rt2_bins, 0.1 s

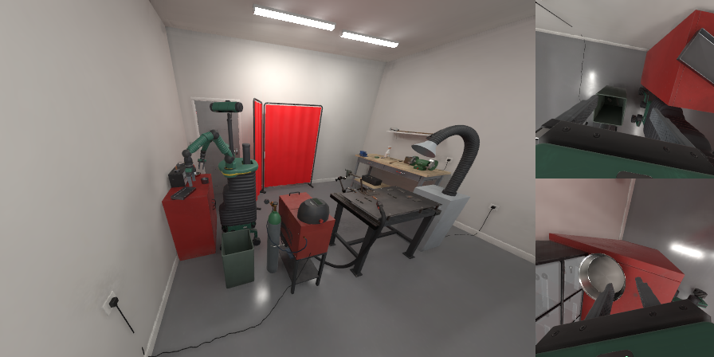R 507 -461 101, 23 15 -96, -82 -50 -27, 46. L 391 493 289, 0 0 -100, 0 -100 0, 110. Base. Camera 16 1813 850, -22 -90 -39, -97 23 2

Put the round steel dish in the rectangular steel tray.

0 128 128 127 128 128 128 148 128 128 128 128 128 128 0 128 128 128
